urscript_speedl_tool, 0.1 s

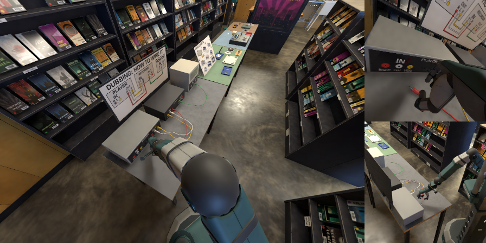R -185 699 332, -18 98 -6, -36 -1 93, 14, tips 18 26 106, 17 68 107, 6 44 74. Base. Head 57 51. Camera 750, 0 78 62, 100 0 0

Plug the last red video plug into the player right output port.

speedl(in_tool([-0.019, 0.022, 0.056, 0.06, -0.09, -0.07]), a=5)
rq_move(215)
set_thumb([0.000, 0.000, 0.000])
set_index([0.000, 0.000, 0.000])
set_middle([0.000, 0.000, 0.000])
set_base([0.000, 0.000, 0.00])
set_head([0.00, 0.00])
